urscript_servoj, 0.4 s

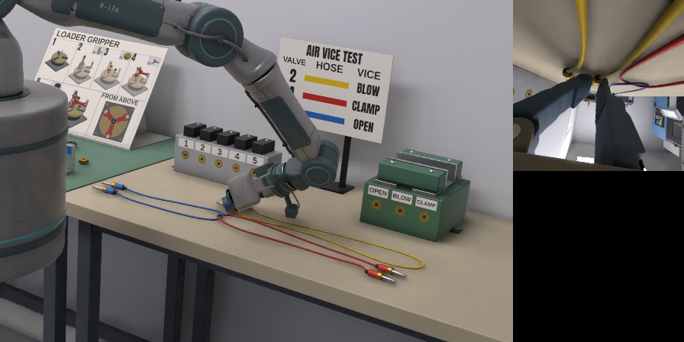R joints 24 95 44 -135 -82 40, 620 -72 19, -12 82 -55, -99 -9 8, 12. Torso joints 415. Camera -696 -1135 607, 76 58 -29, 62 -78 9
servoj([0.4194, 1.6568, 0.7724, -2.3530, -1.4385, 0.6905])
rq_move(221)
set_torso([0.415])

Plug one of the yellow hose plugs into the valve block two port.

servoj([0.4280, 1.5735, 0.8924, -2.3374, -1.3952, 0.6729])
rq_move(232)
